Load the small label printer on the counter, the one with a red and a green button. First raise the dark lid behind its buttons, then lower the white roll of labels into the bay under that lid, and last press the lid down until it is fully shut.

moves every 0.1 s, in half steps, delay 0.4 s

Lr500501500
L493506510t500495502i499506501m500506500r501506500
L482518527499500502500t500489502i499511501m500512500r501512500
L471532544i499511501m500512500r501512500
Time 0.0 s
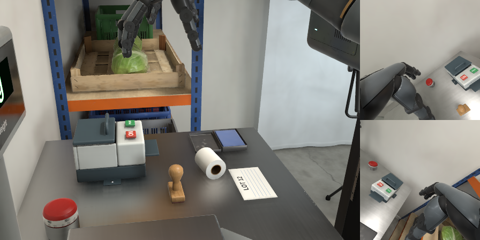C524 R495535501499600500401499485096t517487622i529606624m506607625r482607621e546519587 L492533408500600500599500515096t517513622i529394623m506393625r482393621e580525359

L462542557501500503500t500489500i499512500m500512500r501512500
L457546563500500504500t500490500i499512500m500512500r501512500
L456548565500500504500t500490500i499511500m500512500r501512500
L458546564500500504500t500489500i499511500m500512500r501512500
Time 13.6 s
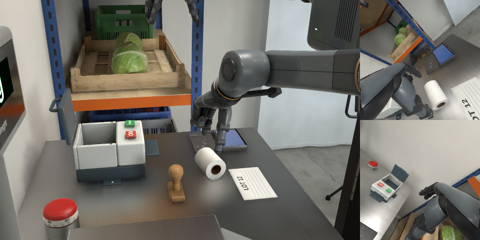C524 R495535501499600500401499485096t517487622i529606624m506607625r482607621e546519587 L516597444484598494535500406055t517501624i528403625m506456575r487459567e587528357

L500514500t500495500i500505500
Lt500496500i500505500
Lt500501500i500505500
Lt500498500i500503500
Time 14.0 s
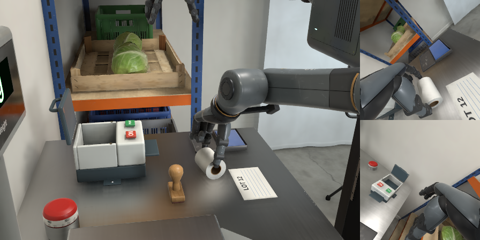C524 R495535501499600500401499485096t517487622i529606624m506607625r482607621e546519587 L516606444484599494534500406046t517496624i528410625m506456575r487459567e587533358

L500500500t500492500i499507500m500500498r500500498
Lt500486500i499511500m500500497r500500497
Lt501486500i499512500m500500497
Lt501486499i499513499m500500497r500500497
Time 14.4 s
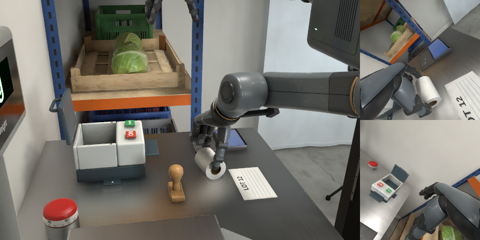C524 R495535501499600500401499485096t517487622i529606624m506607625r482607621e546519587 L516607444484598494535500406043t517495624i527414625m506456575r487459567e587534358

Lt502487499m500500497r500500497
Lm500500497
Lm500500497r500500497
hold
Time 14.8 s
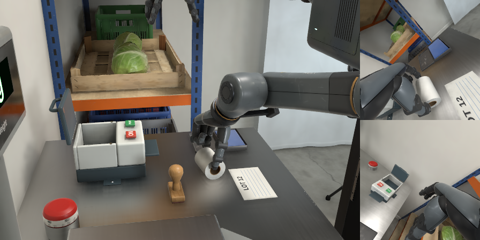C524 R495535501499600500401499485096t517487622i529606624m506607625r482607621e546519587 L516607444483598494535500406040t516492624i527415625m506456572r487459564e587534358

Lt503487500m500500497r500499497
hold
Lm500500497r500499498
L500490500
L500474500
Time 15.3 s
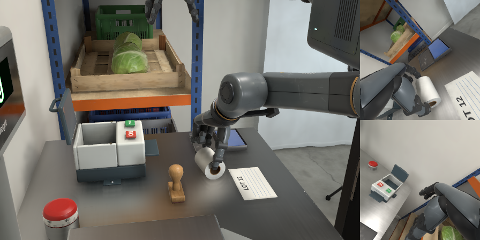C524 R495535501499600500401500485096t517487622i529606624m506607625r482607621e546519587 L516607444483598494535500406040t516492623i527415625m506456568r487459560e587534358

L500450500m500499498r500499499
L497428501499502502500
L492412503498504504500
L487404503498504504500
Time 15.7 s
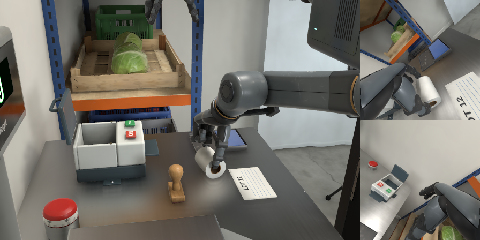C524 R495535501499600500401500485096t517487622i529606624m506607625r482607621e546519587 L516604444484598494535500406040t517493624i527415625m506456565r487458557e587533358

L470412502497504505500
L445426506498506508500e466466510
L422450507497508510500
L406474508496510512500
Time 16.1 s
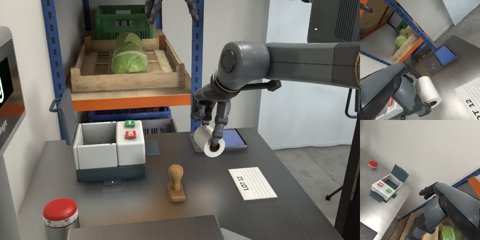C524 R495535501499600500401499485096t517487622i529606624m506607625r482607621e546519587 L515589444481598494533500406041t517493624i527415625m506455563r486457556e587526356

L401492510498510513500
L401498510498508513500
L401500510498508513500
L401500510497508514500
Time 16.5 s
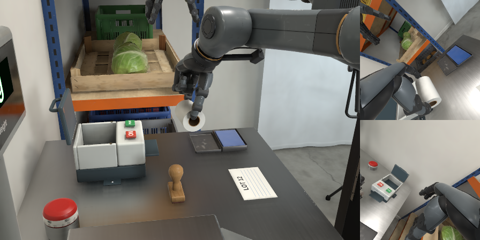C524 R495535501499600500401499485096t517487622i529606624m506607625r482607621e546519587 L502575445475597493528500404041t517493624i527415625m506455563r486457556e580519358

L401502510495508513500
L400504507495508513500
L409510507498508513500e453506552
L425514507
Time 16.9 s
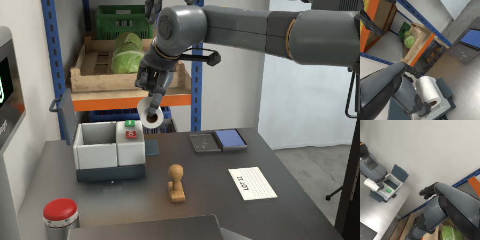C524 R495535501499600500401499485096t517487622i529606624m506607625r482607621e546519587 L479575448466594494521501402041t517493624i527415625m506455563r486457556e567523367

L446514504499502506500
L465512502
L480510499
L492504498
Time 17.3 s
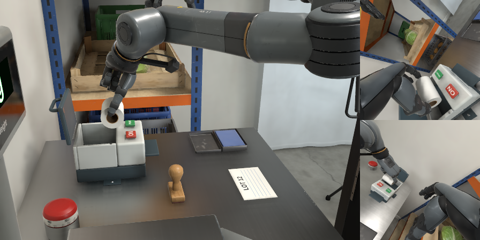C524 R495535501499600500401500485096t517487622i529606624m506607625r482607621e546519587 L458576450458591494515500401041t517493624i527415625m506455563r486457556e555525379

hold
L500500500
hold
hold
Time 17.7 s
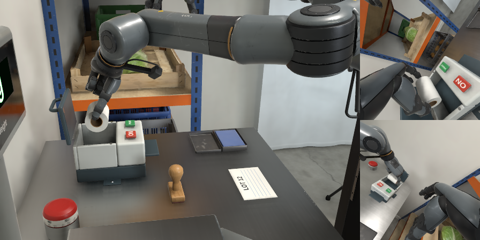C524 R495535501499600500401499485096t517487622i529606624m506607625r482607621e546519587 L451578451457590494514500401041t517493624i527415625m506455563r486457556e550527386

L500502500
L501512498
L501524498
L498534499
L498540499
L500546500
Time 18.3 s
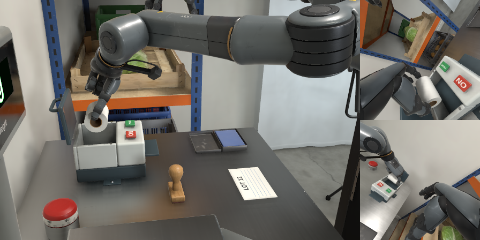C524 R495535501499600500401500485096t517487622i529606624m506607625r482607621e546519587 L451579451457590494515500401041t517493624i527415625m506455563r486457556e550527386

L500546500
L500542500
L502538501
L502528501
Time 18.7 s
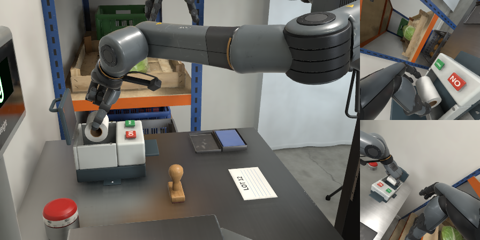C524 R495535501499600500401500485096t517487622i529606624m506607625r482607621e546519587 L451587450457590494515500401041t517493624i527415625m506455563r486457556e550532388

L500518500
L502512501
L502508501
hold
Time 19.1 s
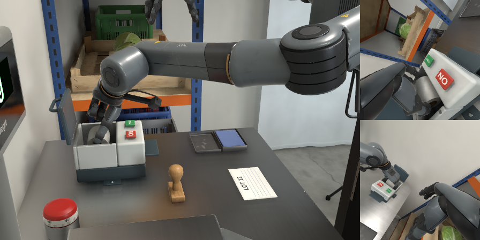C524 R495535501499600500401500485096t517487622i529606624m506607625r482607621e546519587 L451595450457590494515500401041t517493624i527415625m506455563r486457556e551535389

hold
hold
L498504499t502489500i499509500
L499502497t501496500i500503500
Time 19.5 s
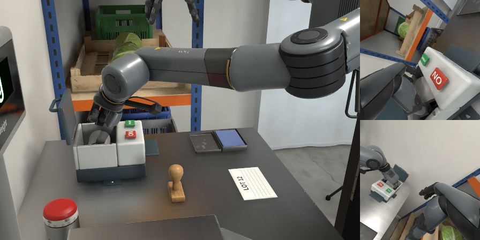C524 R495535501499600500401499485096t517487622i529606624m506607625r482607621e546519587 L451598450456590494515500401041t517493624i527416625m506455563r486457556e551537390

Lt500501500i500499500
Lt500502500i500499500
L500502500t500502500i500499500
L500498500t500502500i500498500
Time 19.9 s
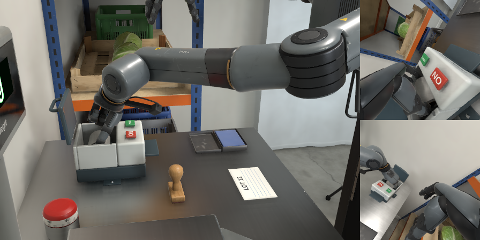C524 R495535501499600500401499485096t517487622i529606624m506607625r482607621e546519587 L451598450456590494515500401041t517493624i527415625m506455563r486457556e551537390

L500482500t500502500e498484495
L500466500
L500450500i500498500m500501502r500501502
L500442500i500499500m500500506r500501505
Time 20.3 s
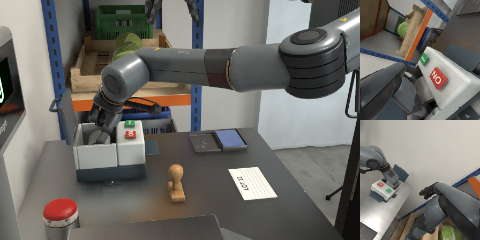C524 R495535501499600500401500485096t517487622i529606624m506607625r482607621e546519587 L451598450457590494515500401044t516495624i527413625m506455563r486457556e551537390

L500450500m500500506r500501505
L500464500m500500506r500501505
L500480500m500500505r500501505
Lm500501505r500501505
